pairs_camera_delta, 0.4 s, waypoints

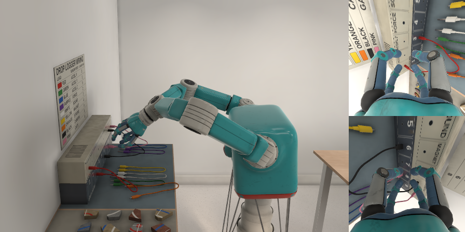R -235 82 1484, -76 62 21, -48 -75 46, 25, tips 0 -20 123, 19 0 122, 0 19 122, -21 0 123. L -217 94 1260, -78 61 16, 43 32 85, 35, tips 0 24 123, 24 0 123, 0 -25 123, -24 0 123. Base. Camera 650, 2 -96 -29

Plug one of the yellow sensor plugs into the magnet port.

R: position x=+43 y=+59 z=-52 rotation rx=-3.4 ry=-0.5 rz=+1.5 grip=+2 thumb thumb_x=+0 thumb_y=-1 thumb_z=+0 index index_x=+1 index_y=+0 index_z=+0 middle middle_x=+0 middle_y=+2 middle_z=+1 ring ring_x=+0 ring_y=+0 ring_z=+0 | L: position x=+0 y=+0 z=+0 thumb thumb_x=+0 thumb_y=+0 thumb_z=+0 index index_x=+0 index_y=+0 index_z=+0 middle middle_x=+0 middle_y=+1 middle_z=+0 ring ring_x=+0 ring_y=+0 ring_z=+0 | base forward=+0 left=+0 turn_left=+0.0
